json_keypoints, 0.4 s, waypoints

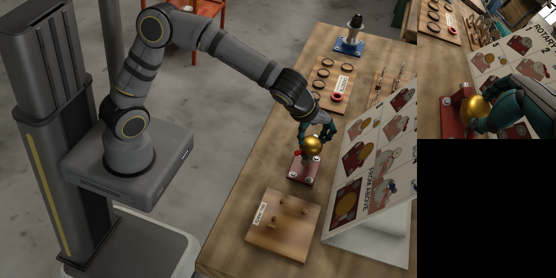R 516 128 108, 0 -1 -100, 77 64 -1, 43, tips 12 12 105, 18 67 106, 3 68 105. Base. Camera 561 -701 855, -26 67 -70, 92 40 4
{"arm": {"points": [516.8, 129.1, 227.6, 492.3, 107.8, 107.8, 540.6, 148.1, 107.3], "thumb": [12.1, 11.9, 104.5], "index": [17.5, 66.9, 105.5], "middle": [3.2, 67.9, 105.0]}, "base": [0.0, 0.0, 0.000]}

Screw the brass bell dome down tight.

{"arm": {"points": [517.7, 127.9, 224.0, 489.6, 138.3, 104.0, 545.2, 116.1, 104.0], "thumb": [12.3, 12.8, 104.6], "index": [17.4, 65.5, 105.5], "middle": [3.2, 64.2, 105.5]}, "base": [0.0, -0.5, 0.001]}
